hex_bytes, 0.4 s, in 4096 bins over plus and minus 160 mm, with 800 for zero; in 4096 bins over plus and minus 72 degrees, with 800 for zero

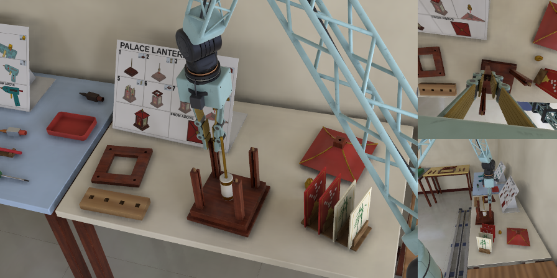R -104 1128 1151, 0 100 -1, 92 0 -40, 19. Base. Camera 1318, -7 70 72, 99 10 0

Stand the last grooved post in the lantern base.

8017FF80A800800800C89800800800
